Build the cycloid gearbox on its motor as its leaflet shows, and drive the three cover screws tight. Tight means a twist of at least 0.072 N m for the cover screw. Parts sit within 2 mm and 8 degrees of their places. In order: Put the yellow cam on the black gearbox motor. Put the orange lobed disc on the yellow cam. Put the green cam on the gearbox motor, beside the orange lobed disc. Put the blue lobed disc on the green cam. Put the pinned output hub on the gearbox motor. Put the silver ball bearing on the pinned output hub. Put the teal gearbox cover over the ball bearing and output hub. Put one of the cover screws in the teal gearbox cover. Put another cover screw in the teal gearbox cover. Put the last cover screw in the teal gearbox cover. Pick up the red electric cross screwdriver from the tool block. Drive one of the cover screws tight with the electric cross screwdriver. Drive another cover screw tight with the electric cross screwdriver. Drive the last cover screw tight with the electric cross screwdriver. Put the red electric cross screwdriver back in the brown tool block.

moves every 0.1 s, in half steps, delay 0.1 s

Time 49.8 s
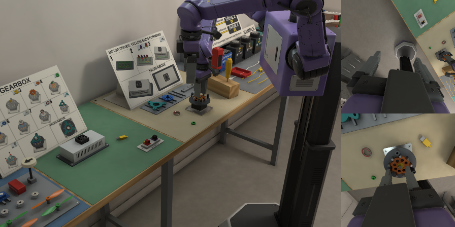C528 R535706664499600498563502578032e560591720 L514634557495600506498494600094e596562533

R478482373e452500400
R476500371e451514394
R476520373e451528392
R481544391e456542398
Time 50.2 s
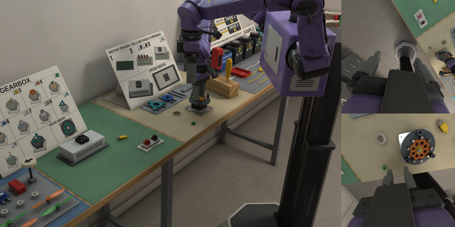C528 R532705647499600499563501578032e552592704 L514634557495600506498494600094e596562533

R486560413e462550412
R490562444e473548439
R495554468e480540461
R497538488
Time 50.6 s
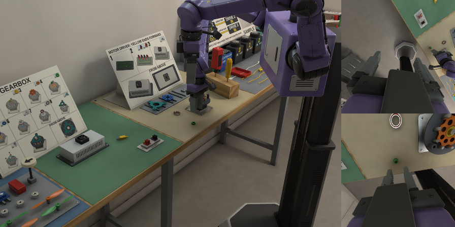C528 R530713633499600499563501578032e547599692 L514634557495600506498494600094e596562533

R498524496
R500512500
hold
R500502500500498500500
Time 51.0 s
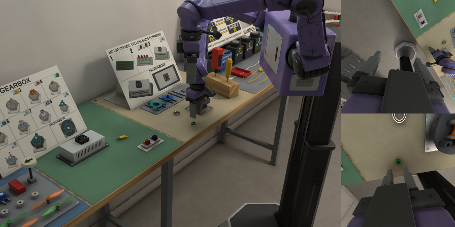C528 R529717633499600498563502578032e546601691 L514634557495600506498494600094e596562533

hold
hold
hold
R498514506
R494528510
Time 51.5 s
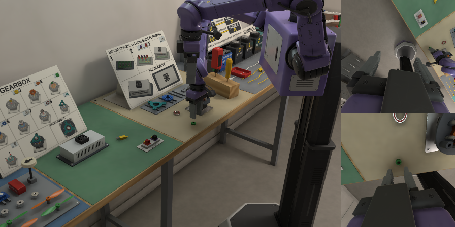C528 R529717633499600498562502578032e546601691 L514634557495600506498494600094e596562533

R491544514
R489552514
R492548510e492532498
R496540506e492532494
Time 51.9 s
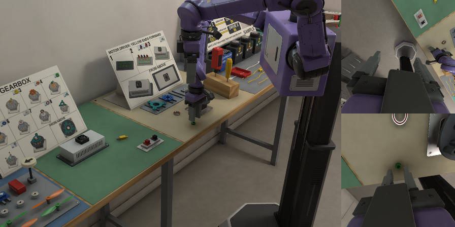C528 R528725635499600499562501578032e544606690 L514634557495600506498494600094e596562533

R500526502
R500516500
R500508500
R500506500
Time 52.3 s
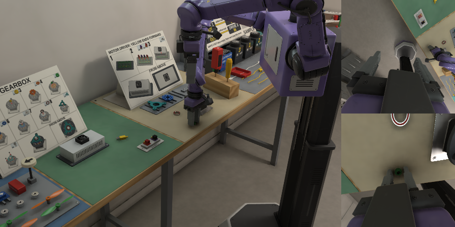C528 R528728635499600498562502578032e544609689 L514634557495600506498494600094e596562533

hold
hold
hold
R500500502500500500468
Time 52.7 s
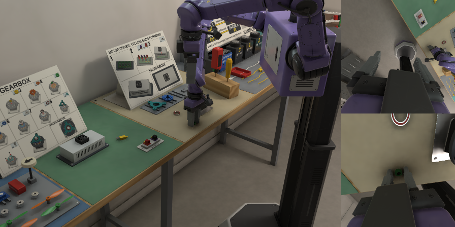C528 R528729635499600498562502578032e544609689 L514634557495600506498494600094e596562533

hold
hold
hold
R500492500
R500480500
